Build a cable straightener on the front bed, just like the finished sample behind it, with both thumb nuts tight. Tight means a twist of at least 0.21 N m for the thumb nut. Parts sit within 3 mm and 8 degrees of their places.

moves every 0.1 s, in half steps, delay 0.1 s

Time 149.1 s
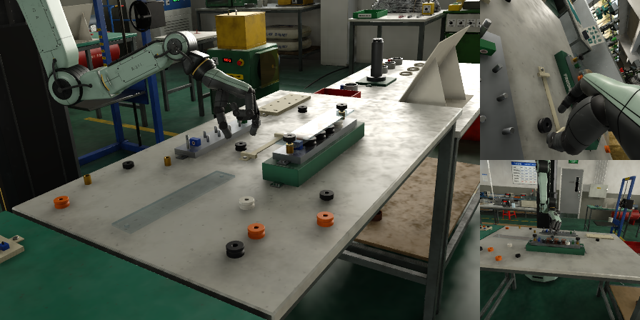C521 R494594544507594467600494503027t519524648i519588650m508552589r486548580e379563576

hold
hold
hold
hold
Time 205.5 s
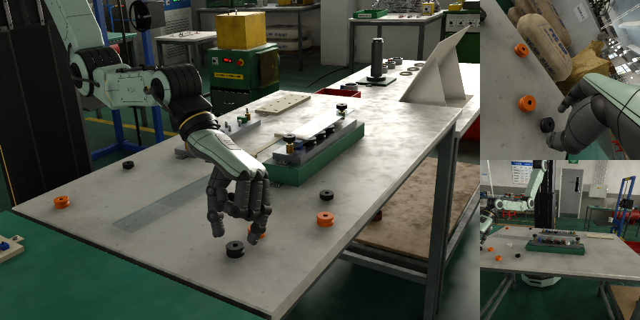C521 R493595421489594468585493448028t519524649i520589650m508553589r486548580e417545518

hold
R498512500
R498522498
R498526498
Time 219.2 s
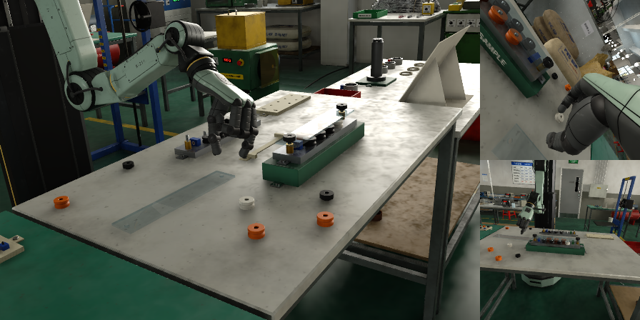C521 R491584485489594469586494450027t519524649i520588650m508552589r486548579e399562554

R539506421498496498500
R527520437
R515534452498498498500
R506540465
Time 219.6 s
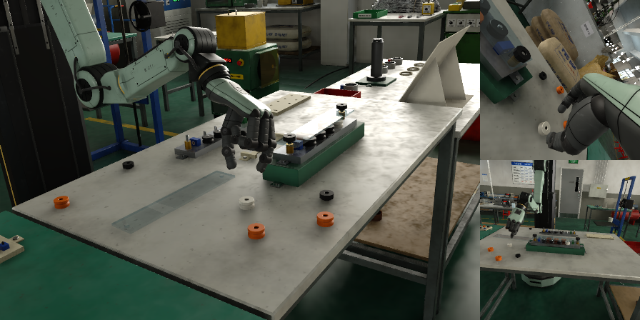C521 R498586468489594469587494452027t519524649i520588650m508552589r486548579e409558544

R503538475
R501530488500498500500
R500518496
R500508500
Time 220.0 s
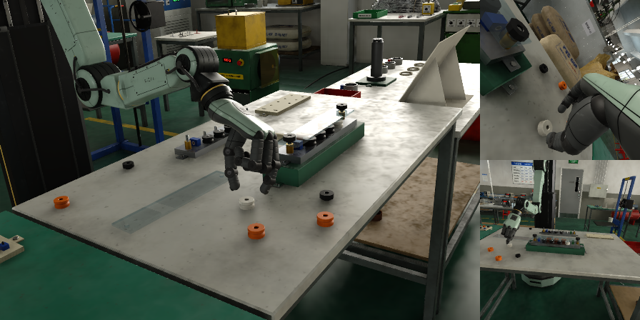C521 R499594462490594468588494453027t519524649i520588650m508552589r486548579e409557542

hold
hold
hold
R496510500
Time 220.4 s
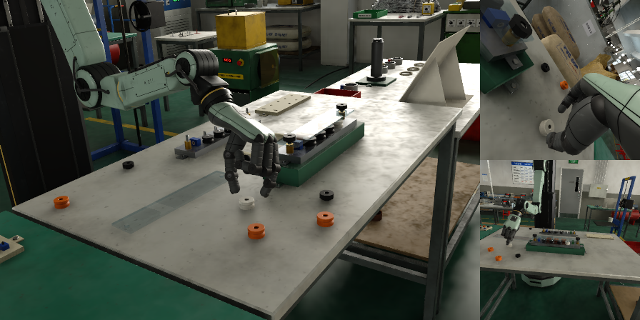C521 R499595462490594468588493453027t519524649i520588650m508552589r486548579e409558542

R492522501
R492526499
R492524497
R494514499
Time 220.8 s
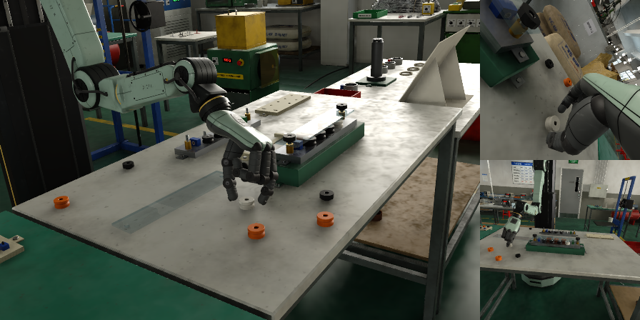C521 R498600462490594468588493453027t519524649i520588650m508552589r486548579e408558543

R498504500
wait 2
Rt501504500i500497500
Rt501505500i500495500
hold
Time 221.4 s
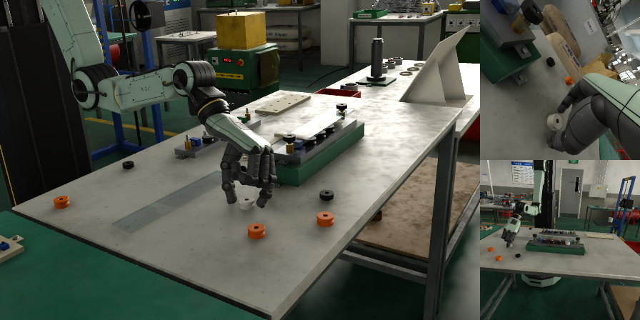C521 R497600462490594468588493453025t519525648i520587650m508552589r486548579e407558543

Rt501504500i500495500
Rt501504500i500495500
Ri500495500
Rt500504500i500495500
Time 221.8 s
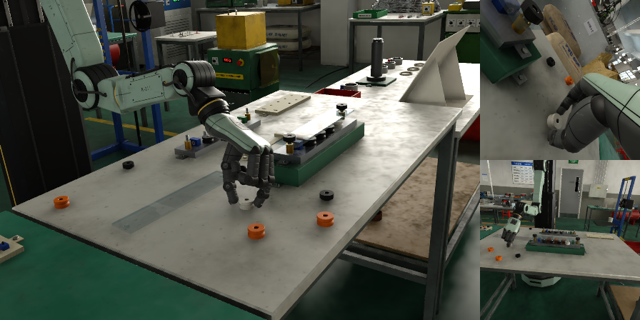C521 R497601462490594468588494453018t519529649i520581650m508552589r486548579e407558543

Rt500504500i500495500
Rt501505500i501495500
Rt501505500i501494500
Rt502507498i501493498r500500499
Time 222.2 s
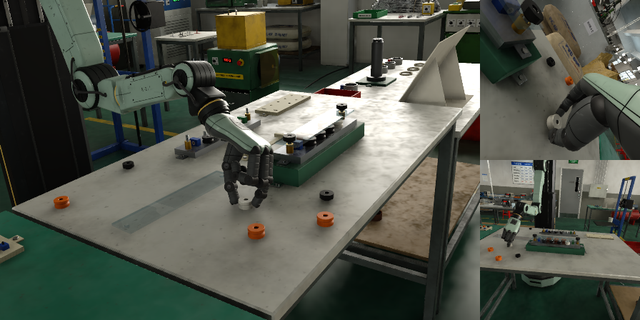C521 R497601462490594468588493453014t518531649i521577651m508552589r486548579e407558543

Rt502514496i502486495m500500497r500500497
Rt503521494i503480493m501500496r500500496
Ri503482494
Rt503521494i503482494m500500496r500500497
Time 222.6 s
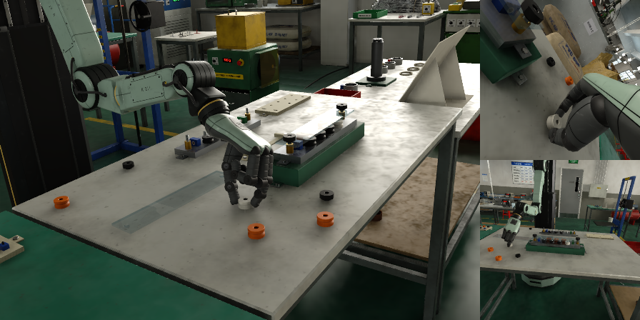C521 R497601462490594468588493453012t518532648i521574650m508552586r487548576e407558543

R500494500t502513497i501489497m500500496r500500497
R500484500t502509498i500492498m500500496r500500497
R500476500m500500496r500501497
R500472500m500500496r500501497
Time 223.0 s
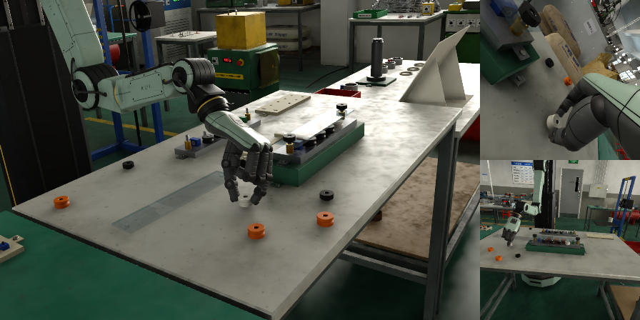C521 R497599462490594468588493453012t519533648i521576650m508552581r487548573e407558543

R500472500r500501497
R502472498m500501497r500501497
R500480498
hold
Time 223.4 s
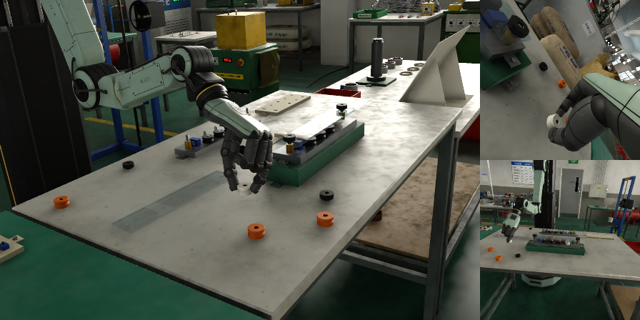C521 R497592461490594468588493453012t519532648i521576650m508553577r486550569e408558543

Rm500501499r500502499
hold
hold
R501488512
R499474526
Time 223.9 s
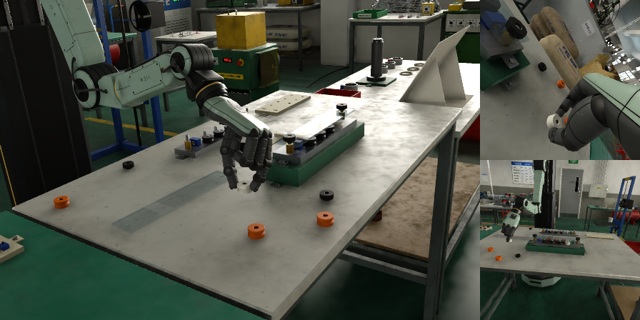C521 R497592462490594468588493453013t519532648i521576650m508554576r486552567e408558542

R495466541500502500500
R490466555t501510498i502490497
R480478571500504500500t501512497i502488496
R469492580500504502500t501515497i502486496
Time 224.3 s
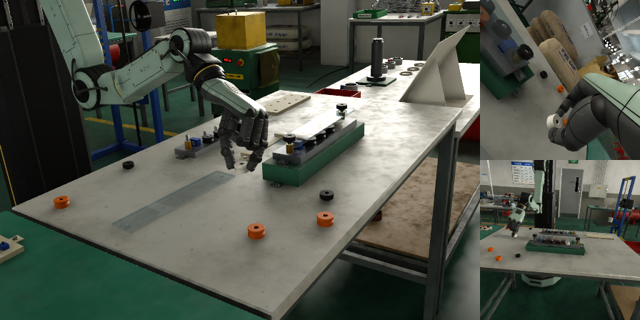C521 R495585472490594468587493452013t519532648i521575650m508554576r486552567e406559546

R468500586502504502500t501517496i502484495
R472500588502504502500t502519495i503483494
R486502590502504502500t502520494i503480493
R501504593502504502500
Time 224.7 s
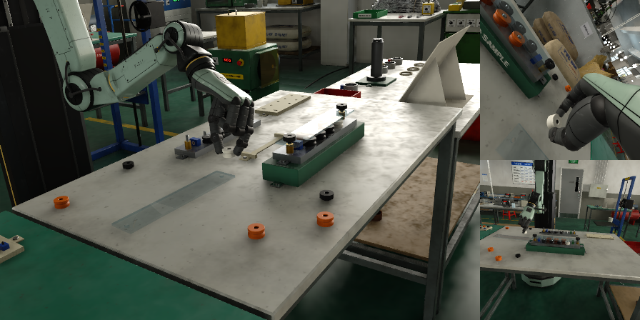C521 R489584491489594468586493449012t519533648i521575650m508554576r486552567e397563556

R506506592500504502500i503481494
R506504592500504502500
R506502592502504502500
R506502592502504502500
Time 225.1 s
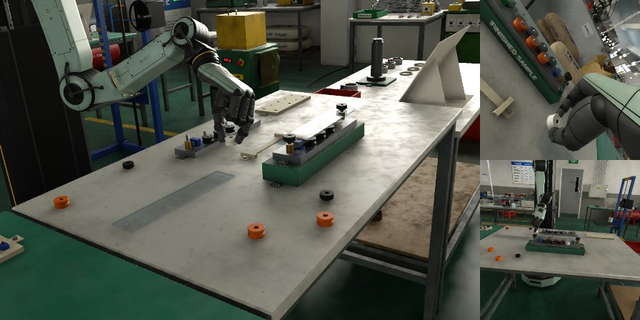C521 R490585512487594469584493447012t519533648i521575650m508554576r486552567e392564562

R508502592502504502500
R510502591502504502500
R510500591502504502500
R506498592
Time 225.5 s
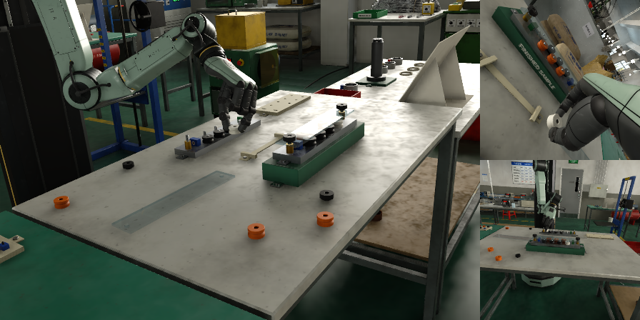C521 R492585533486594469583494444012t519534648i521575650m508554576r486552567e392564565

R502496590504504502500
R502498588
R505500592502504502500
R507500594502504502500
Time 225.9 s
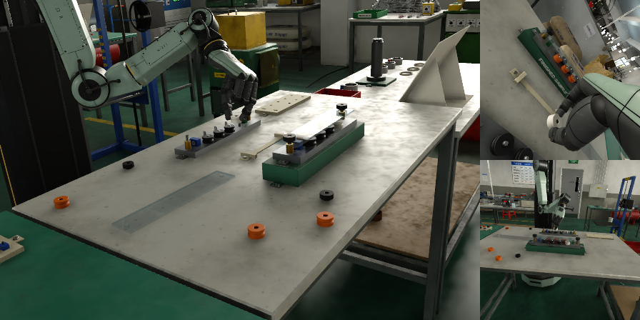C521 R493584553485594471581495442012t519534648i521575650m508554576r486552567e396563568

R509500594502504500500
R506504588
R503510576502502502500
R501518558
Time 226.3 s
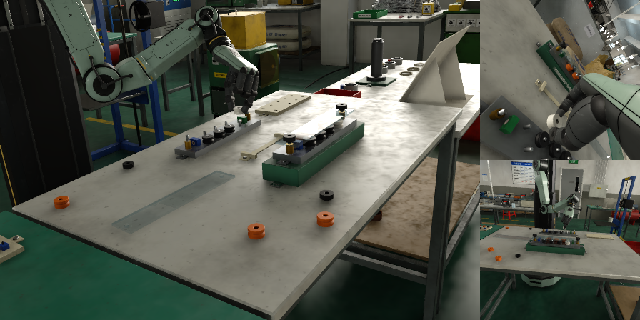C521 R494585573484594471579495439012t519534648i521575650m508554576r486552567e401562574

R501522530
R501522508
R500518498t502516496i503483495
R500512498t501510498i502489497
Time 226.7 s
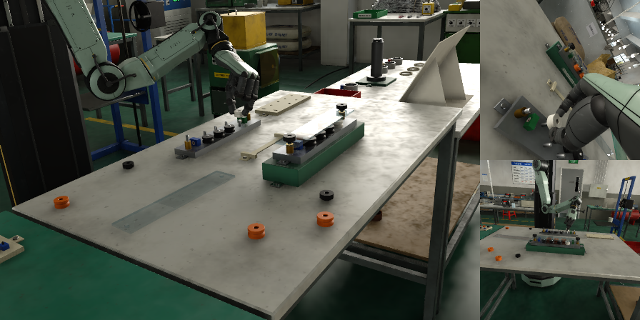C521 R494590579484595472579496439012t519534648i521575650m508554576r486552567e402561576

Rt500508498i501491497
hold
Rt501509498
Ri501491498
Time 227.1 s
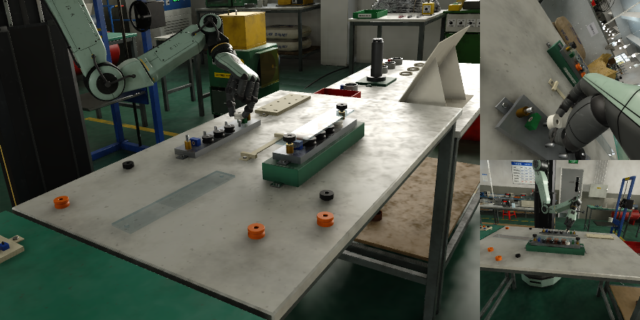C521 R494591579484595472579496439013t518532648i521575650m508554576r486552567e402562576

hold
R498502498
R498506496
R500506496
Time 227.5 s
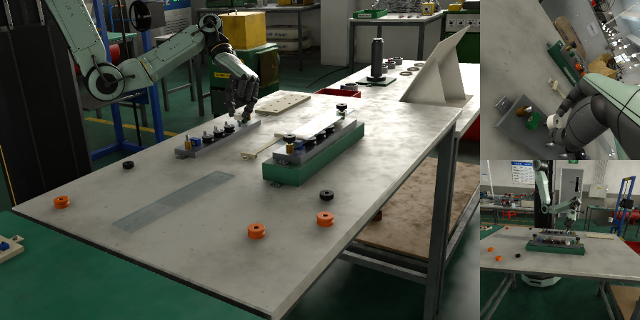C521 R494591579484595472579496439013t519533648i521576650m508554576r486552567e402562576

R500504498
R500504500
R500504500
R500504500
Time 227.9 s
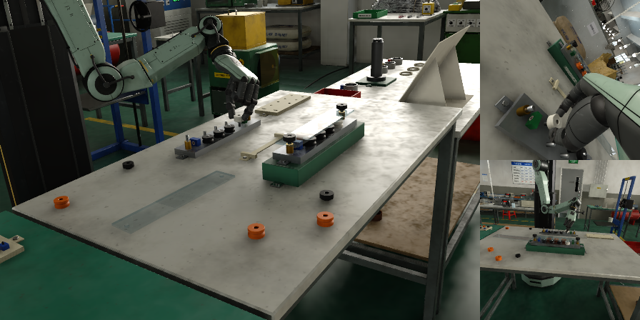C521 R494592578484595472579496439013t519533648i521576650m508554576r486552567e401562576

R500504498
hold
hold
hold
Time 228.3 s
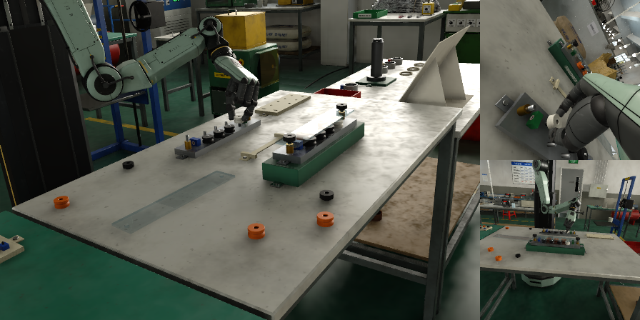C521 R494593578484595472579496439013t519533648i521576650m508554576r486552567e401562575

R500502502
R500506502
R500508502
R500506502
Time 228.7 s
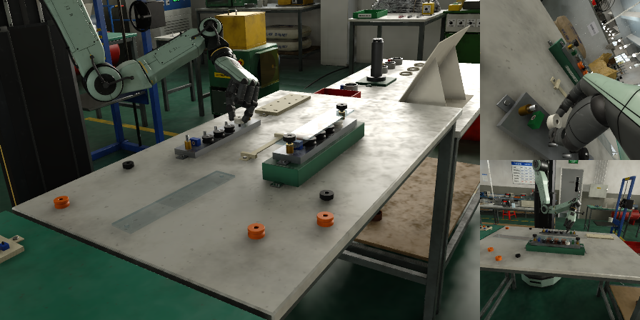C521 R494594578484595472579496439013t519533648i521576650m508554576r486552567e401562575

hold
hold
R500506498
R500510498
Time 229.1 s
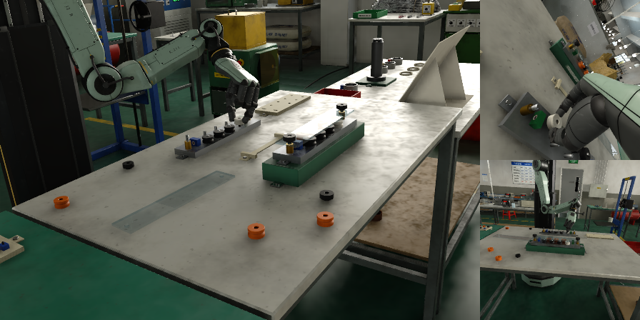C521 R494595579484595472579496439013t519533648i521576650m508554576r486552567e401562575

R500512498
R500510500
R500506500
hold
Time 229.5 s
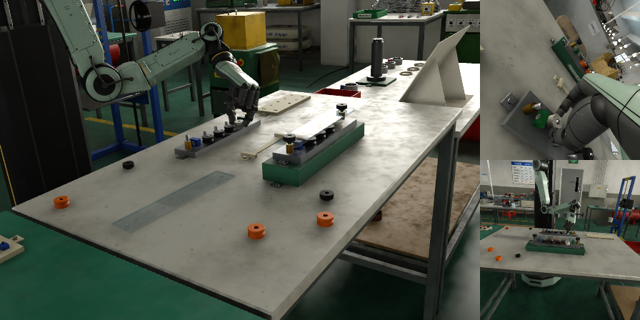C521 R494597578484595472579496439013t519533648i521576650m508554576r486552567e400562575

Rt502511498i502489497
Rt502513497i502487496
Rt501511498i501489497
R500500500t500504499i500497499
R500498500t500499500i500501500
Ri500501500
R500498500t500499500i500501500
Rt500499500i500501500
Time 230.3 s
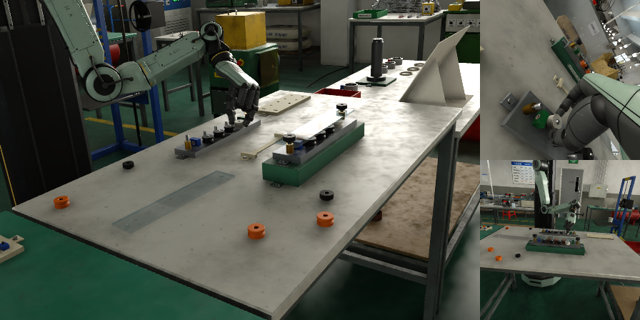C521 R494597578484595472579496439015t518531649i521577650m508554576r486552567e400562575

R500496500t500497500i499503500
R500492500t501494500i499508500m500499503r500499503
R500488500t501495500i499507500m500497505r500499506
R500484500t501498500m500498509r500499506
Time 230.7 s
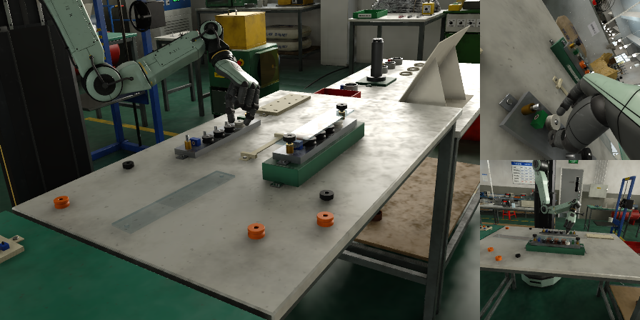C521 R494595578484595472579496439022t519527649i520583650m508553577r486551569e400562575

R500484500t500501500m500499509r500499507
R500490500t500501500m500501507r500499505
Rm500500503r500498505
Rm499501502
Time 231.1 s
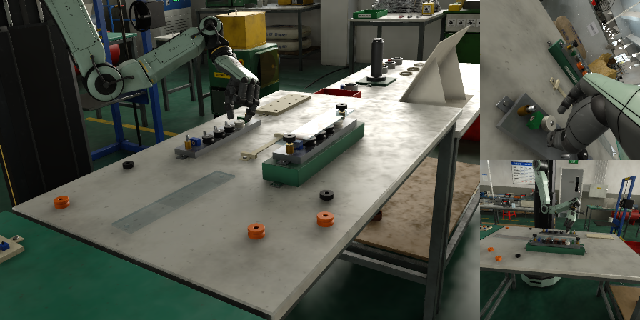C521 R494593578484595472579496439023t519526649i520586650m508552587r487550577e401562576

Rm499501502
R500496498t500499500i500501500
R501486488t500497500i500503500
R501474476m500500501
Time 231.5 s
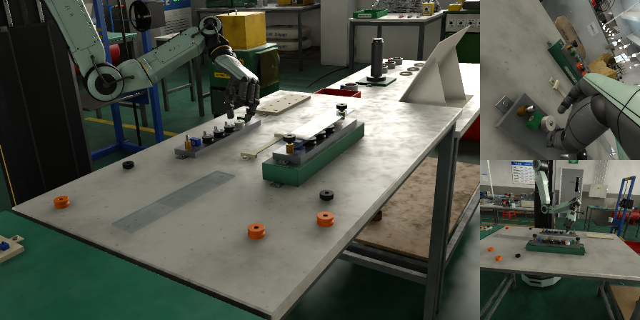C521 R494592578484595472579496439024t519526649i520587650m508553589r487548579e401562576

R502464462
R500460446
R498472426
R494490410498498500500
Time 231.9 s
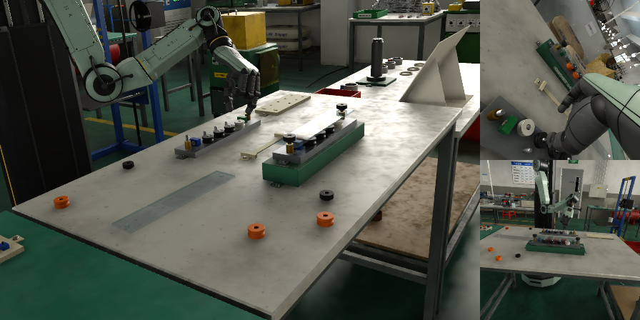C521 R494584568484595473579496439028t519524649i520589650m508552590r487548579e401562574

R493500406
R497500406498498498500
R499498405
R497498404498498498500
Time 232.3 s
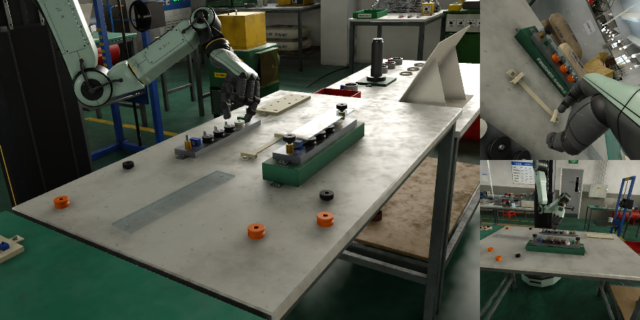C521 R493584547484595472580496440028t519524649i520589650m508552590r487548579e397563568

R495500406498496498500
R494504408
R494504410
R496502410498498500500
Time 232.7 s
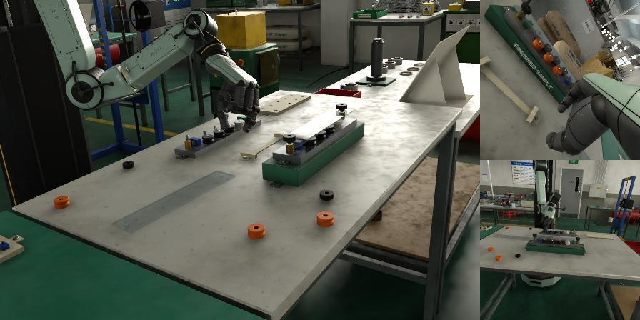C521 R492584526485595472581495442028t519524649i520589650m508552590r487548579e395564564

R495500408
R495500406498498498500
R497500406498496498500
R499498405
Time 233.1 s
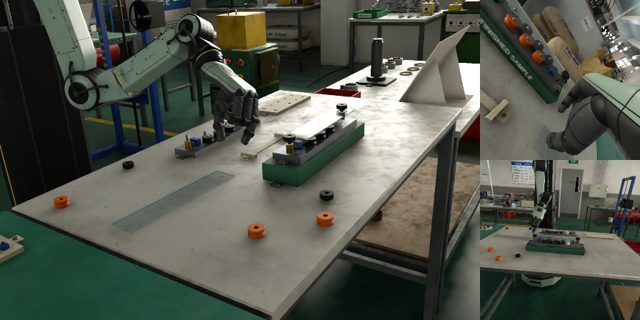C521 R491584505485595471582495443028t519524649i520589650m508552590r487548579e396563560

R503500405498498498500
R509502404498498498500
R513502406498498498500
R517500405498498498500
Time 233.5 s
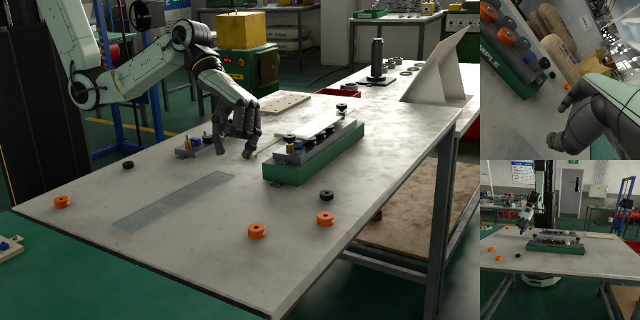C521 R492584483486594470583495445028t519524649i520589650m508552590r487548579e401562554

R522500407498498498500
R524500409498498498500
R522498409498498498500
R522498409498496498500
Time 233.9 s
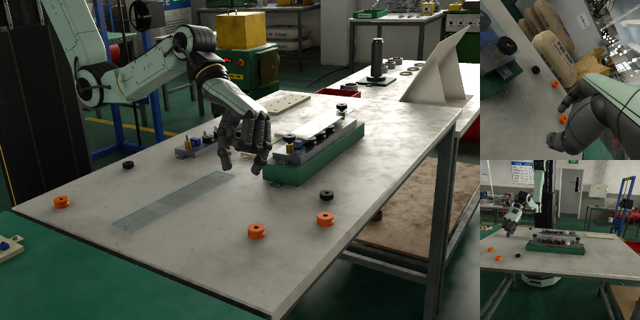C521 R496584462487594469584494446028t519524649i520589650m508552590r487548579e409558543

R522498407
R518500409
R514516426500498498500
R510534445
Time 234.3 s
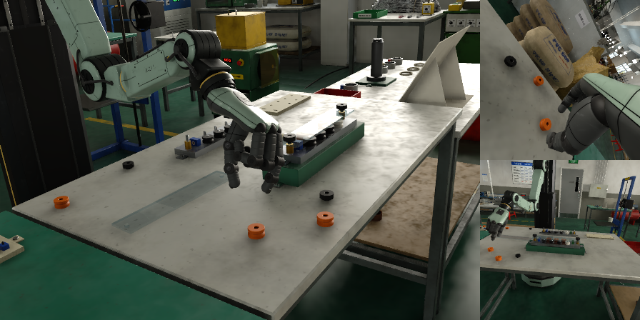C521 R500584442488594469585494447028t519524649i520589650m508552590r487548579e417551531

R506542461
R505542473
R505530487
R504520498
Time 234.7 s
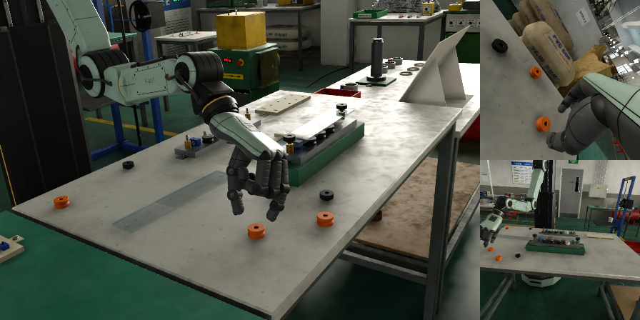C521 R501593433488594469585494448028t519524649i520589650m508552590r487548579e419547525

hold
hold
R500500502
hold
